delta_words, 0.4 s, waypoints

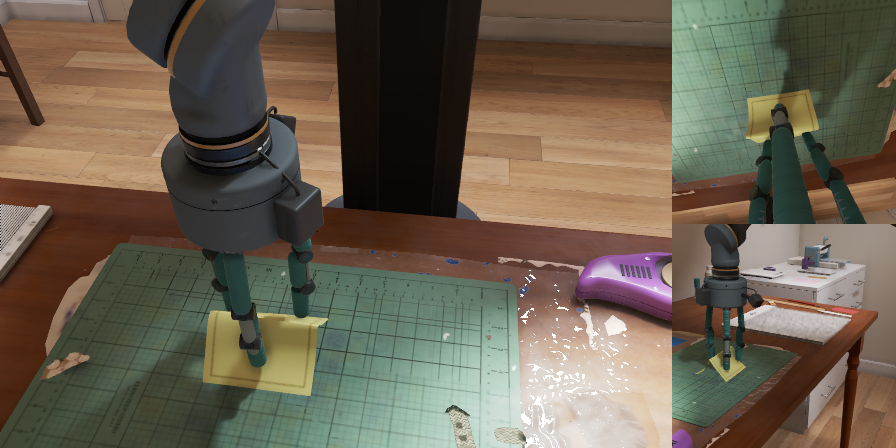R -88 461 370, 0 100 0, -90 1 -43, 61. Camera 498, -3 68 73, 100 4 0

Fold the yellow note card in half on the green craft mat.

R up 10 near 3 close 18
